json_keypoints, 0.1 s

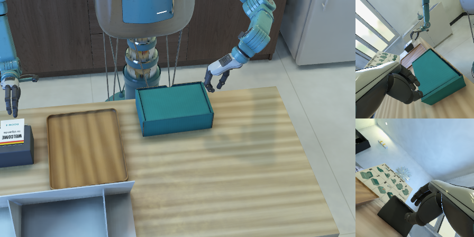R 456 -526 878, 86 -4 -50, 50 -2 87, 31, tips 15 24 125, 21 70 125, 4 70 125. L 546 149 963, 0 -5 -100, -12 99 -5, 12, tips 15 -33 124, 21 -60 125, 4 -60 125. Base. Camera 1799 -344 2222, -66 19 -73, 23 97 5
{"right": {"points": [352.5, -520.4, 937.8, 443.4, -525.1, 855.6, 468.9, -526.4, 899.8], "thumb": [14.6, 23.8, 124.7], "index": [20.8, 69.8, 125.3], "middle": [3.9, 69.8, 125.5]}, "left": {"points": [545.3, 155.6, 1083.0, 543.9, 165.2, 962.3, 547.6, 133.4, 964.0], "thumb": [14.9, -33.2, 124.4], "index": [21.1, -60.4, 125.2], "middle": [4.0, -60.2, 124.9]}, "base": [0.0, 0.0, 0.000]}

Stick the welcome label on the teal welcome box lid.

{"right": {"points": [377.2, -521.4, 937.4, 468.2, -526.1, 855.3, 493.7, -527.4, 899.5], "thumb": [14.7, 23.5, 124.7], "index": [20.7, 69.8, 125.3]}, "left": {"points": [545.3, 155.5, 1082.9, 543.8, 165.3, 962.3, 547.6, 133.3, 963.9], "thumb": [14.9, -33.0, 124.5], "index": [21.1, -60.6, 125.2], "middle": [4.0, -60.3, 124.9]}, "base": [0.1, 0.0, 0.000]}
